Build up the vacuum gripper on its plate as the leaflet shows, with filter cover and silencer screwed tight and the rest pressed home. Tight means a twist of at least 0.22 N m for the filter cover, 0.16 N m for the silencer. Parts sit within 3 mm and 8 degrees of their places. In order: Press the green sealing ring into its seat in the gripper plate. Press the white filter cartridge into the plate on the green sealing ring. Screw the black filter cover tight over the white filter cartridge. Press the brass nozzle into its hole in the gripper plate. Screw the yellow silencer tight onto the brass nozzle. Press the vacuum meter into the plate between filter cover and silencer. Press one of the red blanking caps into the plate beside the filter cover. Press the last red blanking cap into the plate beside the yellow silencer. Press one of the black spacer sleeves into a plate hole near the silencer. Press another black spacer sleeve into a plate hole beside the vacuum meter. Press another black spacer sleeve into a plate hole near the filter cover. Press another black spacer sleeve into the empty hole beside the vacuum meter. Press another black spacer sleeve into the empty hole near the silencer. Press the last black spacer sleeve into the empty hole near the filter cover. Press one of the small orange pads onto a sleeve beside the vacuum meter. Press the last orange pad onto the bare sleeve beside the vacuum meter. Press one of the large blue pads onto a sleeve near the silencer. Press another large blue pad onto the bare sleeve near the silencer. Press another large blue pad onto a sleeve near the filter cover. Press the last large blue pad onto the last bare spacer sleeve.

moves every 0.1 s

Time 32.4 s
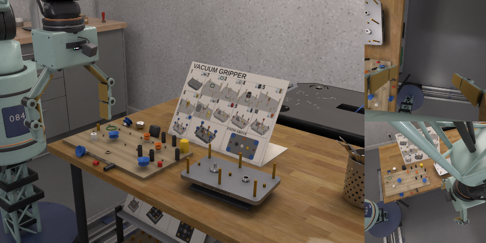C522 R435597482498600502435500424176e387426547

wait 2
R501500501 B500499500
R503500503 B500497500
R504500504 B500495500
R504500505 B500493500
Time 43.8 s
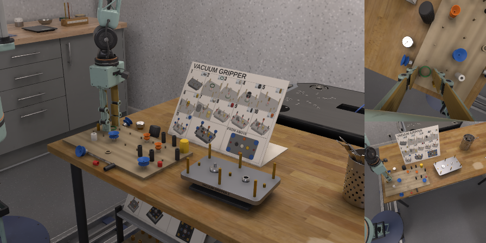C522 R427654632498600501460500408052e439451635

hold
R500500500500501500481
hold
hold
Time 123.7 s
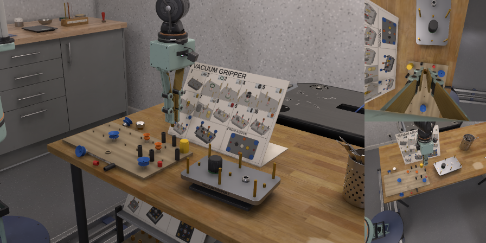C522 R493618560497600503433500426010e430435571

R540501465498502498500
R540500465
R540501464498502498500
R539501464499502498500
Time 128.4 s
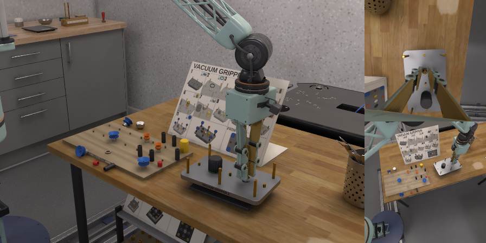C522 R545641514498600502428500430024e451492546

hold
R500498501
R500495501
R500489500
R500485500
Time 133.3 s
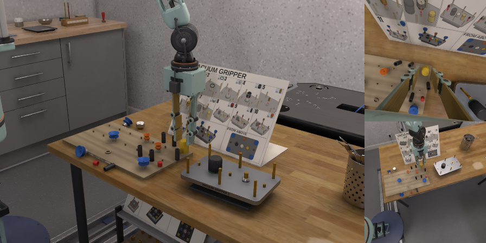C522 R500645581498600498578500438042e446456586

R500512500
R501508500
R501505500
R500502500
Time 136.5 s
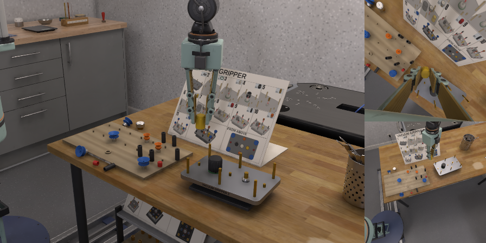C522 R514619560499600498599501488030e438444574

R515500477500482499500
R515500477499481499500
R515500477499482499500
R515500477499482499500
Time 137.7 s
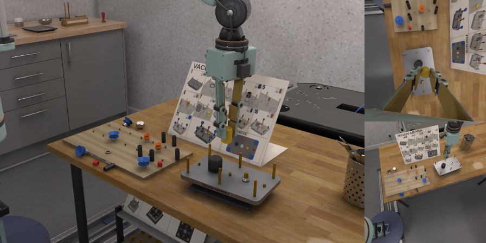C522 R533618533501600499577500564030e443460558

R515500478500482499500
R516501477499483499500
R516504476499485499500
R516509476499489499500
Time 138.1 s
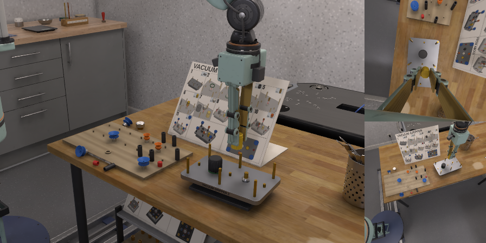C522 R539619523501600499560500580030e445468553

R515514477500493499500
R514517480
R511519483
R507519490
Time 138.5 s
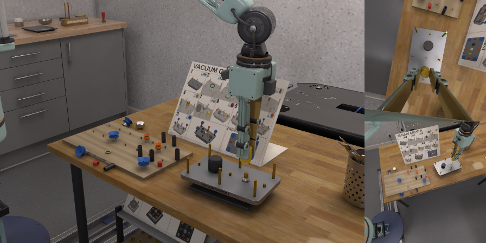C522 R544626515501600500557500582030e448481548

R503518496
R501516500
R500516500499500499500
R500515500
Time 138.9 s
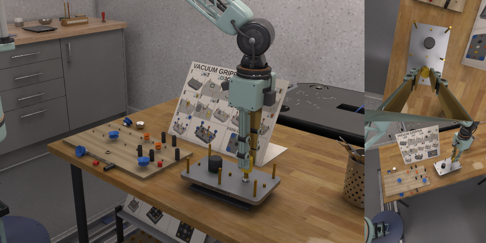C522 R545633515502600499557500582030e450486547

R499513500
R500510500
R500507500
hold
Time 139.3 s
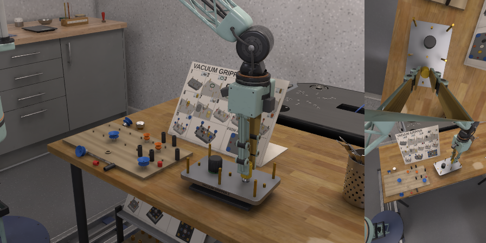C522 R545637515502600499557500582030e450489547

R500501500
hold
hold
R500501500
hold
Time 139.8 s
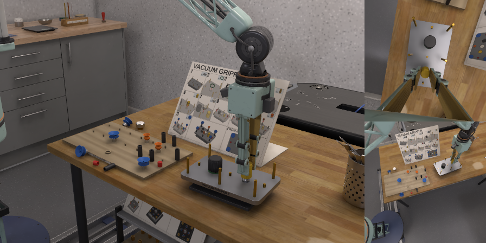C522 R545637515502600499557500582030e450489547

R500502500
R500502500
R500503500
hold
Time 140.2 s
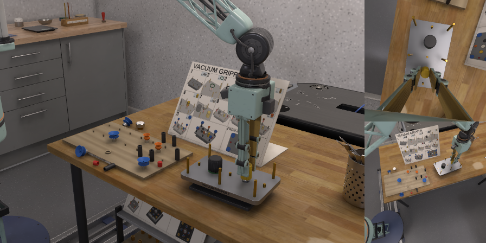C522 R545638515502600499557500582030e450490547

R500502500
R500502500
R499503500
R499502500
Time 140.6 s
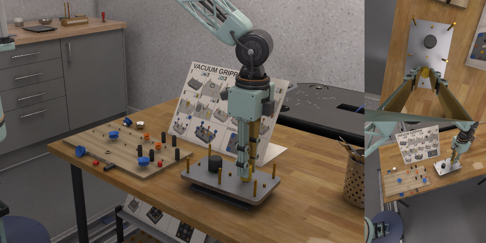C522 R545639515502600499557500582030e451490547

R500502500
hold
hold
R500501500500517500500
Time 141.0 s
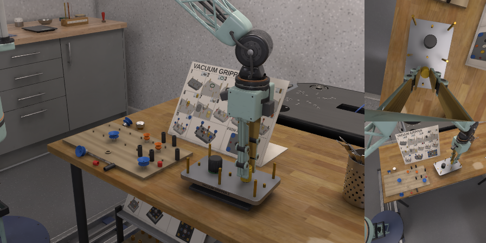C522 R545639515502600499557500582030e451490546

R500501500500534500500
R500501500500542500500
R500501500500542500500
R500501500500542500500
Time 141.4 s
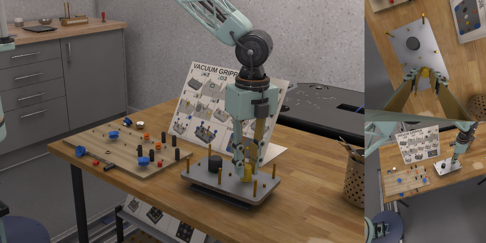C522 R545639515501600498594500534030e451490547

R500501500500542500500
R500501500500542500500
R499501500500542500500
R500501500500542500500
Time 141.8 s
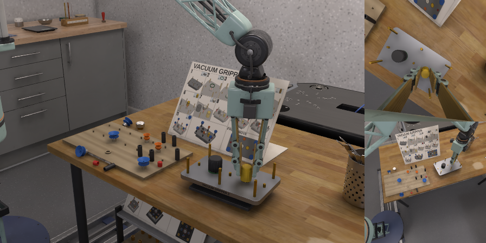C522 R545639515500600498597500474030e451490547

R500501500500542500500
R500501500500542500500
R500502500501542500500
R499502500501542500500
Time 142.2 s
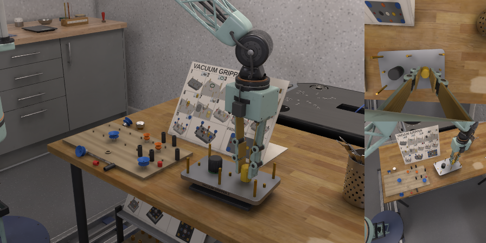C522 R545639515498600499564500423030e451491547

R499502500500542500500
R500502500500541501500
R500502500500541501500
R500502501500542500500
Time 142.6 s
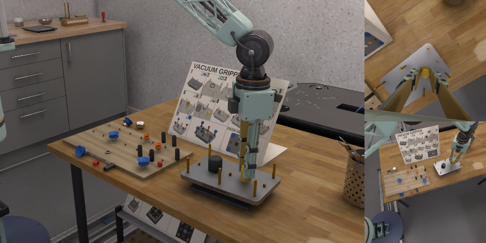C522 R545639514497600500516500401030e451491547

R499502501500542499500
R499501500500542500500
R499501500501542501500
R500501500501542501500
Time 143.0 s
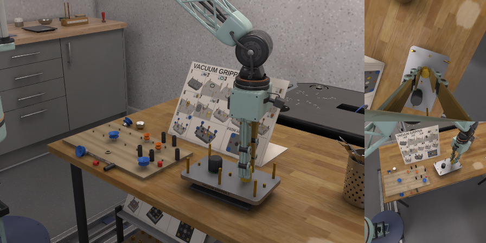C522 R545639514498600501450500414030e451490547

R499501501501542500500
R499501501500542500500
R499501501500542500500
R499501501501542500500
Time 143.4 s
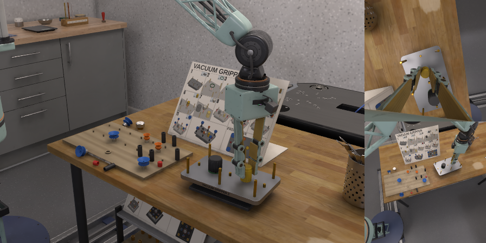C522 R545639514499600502413500452030e451490547

R499501501501542500500
R500501501501542500500
R500501501500542500500
R500501501500541500500
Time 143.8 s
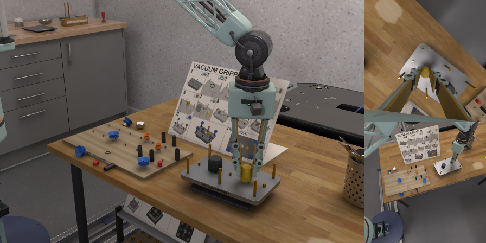C522 R545639514501600502401500511030e451490547

R499501501501541500500
R500501501501542500500
R500501501501542500500
R500501501500542500500
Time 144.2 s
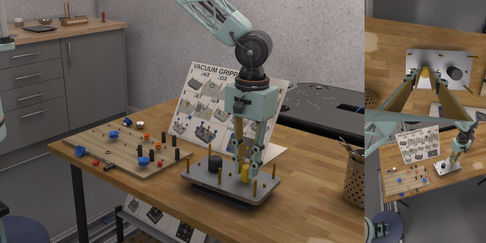C522 R545639514502600502430500571030e451490547

R500501501500542500500
R500501501501542500500
R500501500501542500500
R500501500500542500500
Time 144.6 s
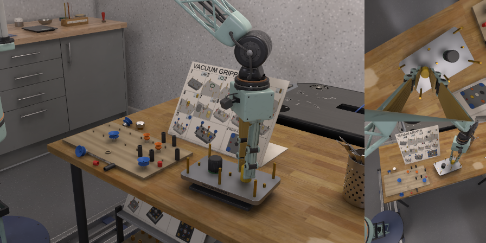C522 R545639514503600500483500599030e451490546

R500501501500539501500
R500501501501525500500
hold
R500501500500501500500
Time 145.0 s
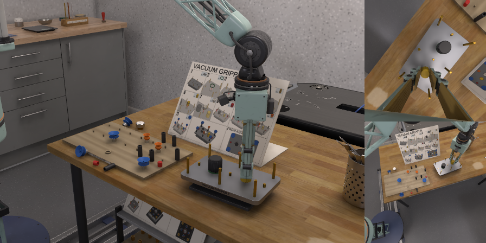C522 R545639514503600500513500599030e451490547

hold
hold
hold
R500500500500500500515
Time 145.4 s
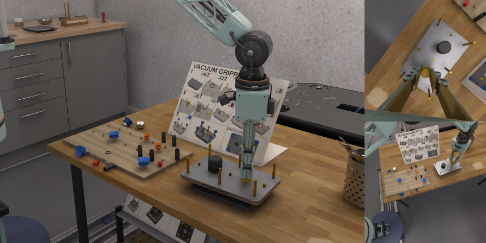C522 R545639514502600499513500599030e451491547

R500500500500500500511
hold
hold
R500500500500497500500
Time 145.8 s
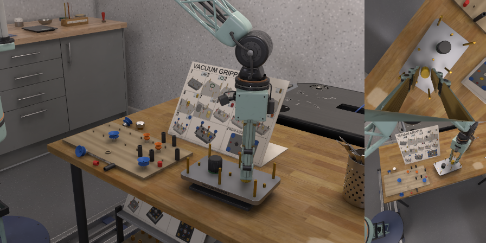C522 R545639515502600499513500599042e451491547

R500499500500482500500
R500499500500467500500
R500500500500459500500
R500500500500457500500
